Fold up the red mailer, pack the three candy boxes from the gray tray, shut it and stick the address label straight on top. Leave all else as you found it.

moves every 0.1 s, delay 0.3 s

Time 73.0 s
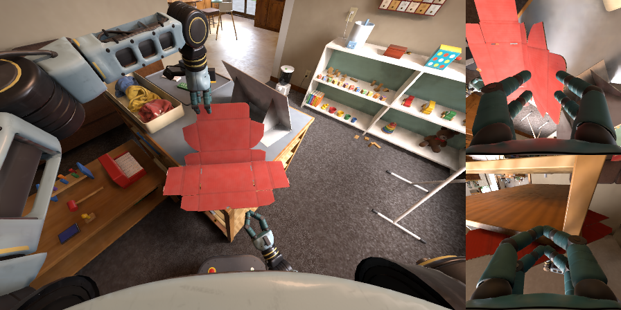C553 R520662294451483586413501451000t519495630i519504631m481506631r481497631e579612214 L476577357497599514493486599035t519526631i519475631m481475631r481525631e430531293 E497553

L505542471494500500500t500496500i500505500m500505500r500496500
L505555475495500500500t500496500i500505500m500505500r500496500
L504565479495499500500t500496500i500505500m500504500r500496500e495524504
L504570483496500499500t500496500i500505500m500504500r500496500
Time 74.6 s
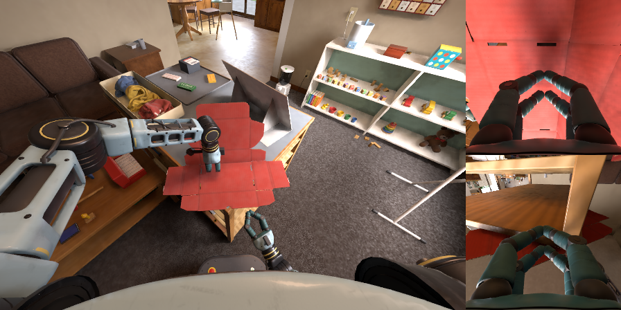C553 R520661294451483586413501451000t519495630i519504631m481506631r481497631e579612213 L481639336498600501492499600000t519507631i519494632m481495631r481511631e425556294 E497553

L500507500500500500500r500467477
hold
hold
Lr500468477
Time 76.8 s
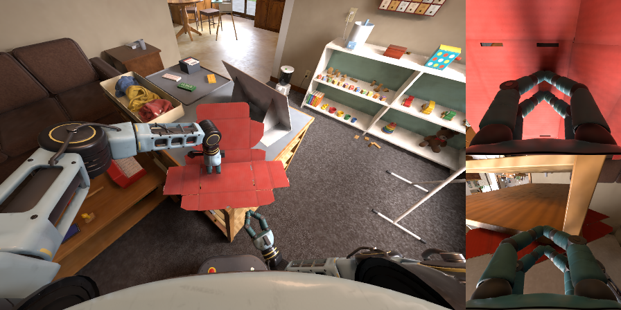C553 R520661295452482586413501451000t519495630i519504631m481506631r481497631e590610248 L481642337498600501492499600000t519506630i519497630m481496630r481506630e426559295 E497553

hold
hold
R498499501
R495499501
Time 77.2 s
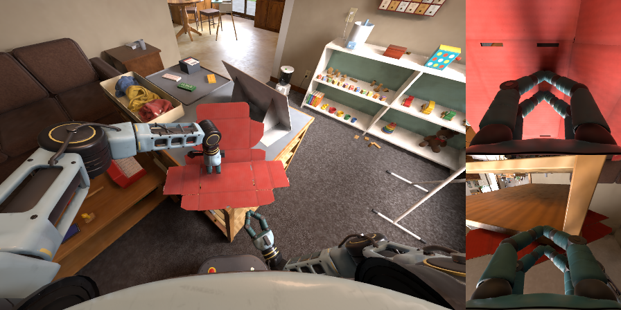C553 R520662295451482586413501451000t519495630i519504631m481506631r481497631e588610255 L481642337498600501492499600000t519506630i519497630m481496630r481506630e426559295 E497553

R492492504500499500500
R490490506
R488490506
R487487506500499500500
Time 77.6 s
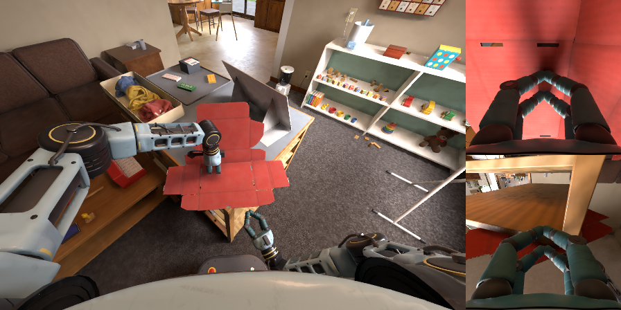C553 R519661295451482586413501451000t519495630i519504631m481506631r481497631e589609255 L481642337498600501492499600000t519506630i519497630m481496630r481506630e426559295 E497553

R489489506
R492493505500499500500e502496508
R495494502
R497491502
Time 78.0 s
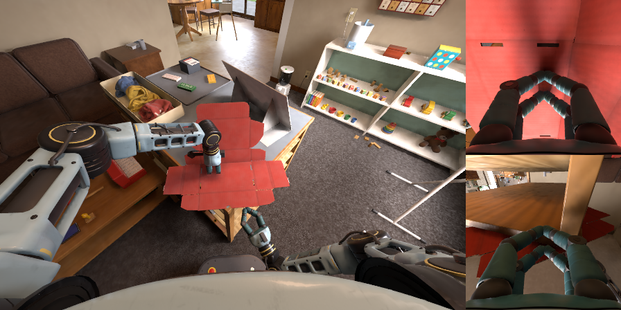C553 R515656297451483585413501450000t519495630i519504631m481506631r481497631e590608256 L481642337498600501492499600000t519506630i519497630m481496630r481506630e426558295 E497553

R499489500497500498500
R501490498494500497500
R501485498491500495500
R501484499490499494500
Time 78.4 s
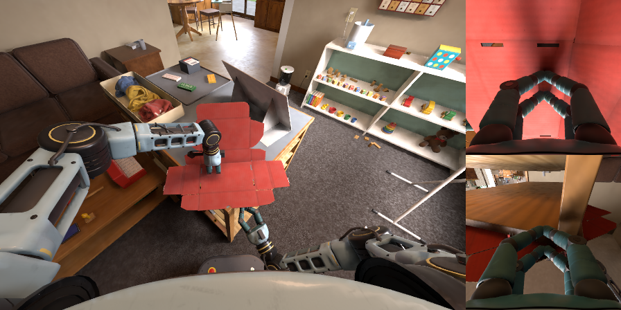C553 R513653298450483585414501449000t519495630i519504631m481506631r481497631e591607258 L481642337498600501492499600000t519506630i519497630m481496630r481506630e426558295 E497553

R501483500489500494500
R500482502489500494500
R500482504488500494500
R499482506488499493500
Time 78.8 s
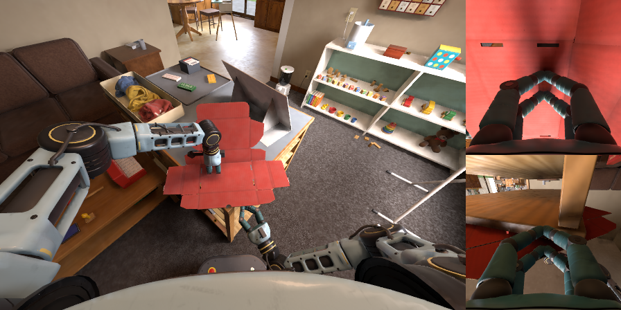C553 R514649298449493586414501449000t519495630i519504631m481506631r481497631e597603259 L481642337498600501492499600000t519506630i519497630m481496630r481506630e426558295 E497553

R496485507488499493500
R492486509488500493500
R490486511487500493500
R488488513487500492500
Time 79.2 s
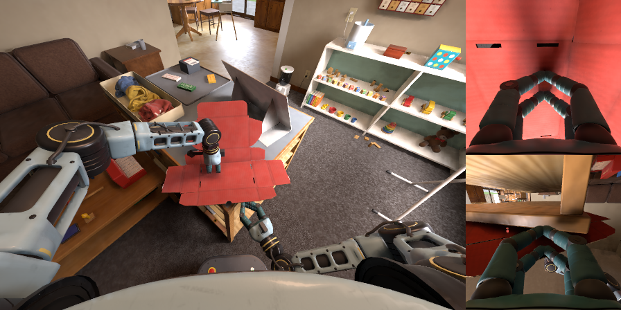C553 R514643299449509586414500449000t519495630i519504631m481506631r481497631e604597260 L481641337498600501492499600000t519506630i519497630m481497629r481506630e425558295 E497553

R488489515487500492500e500492515 Li500532476r500467476
R488491517487500492500 Lm500530478
R488493518487500493500 Lt500477486
R487495519487500493500r500533474
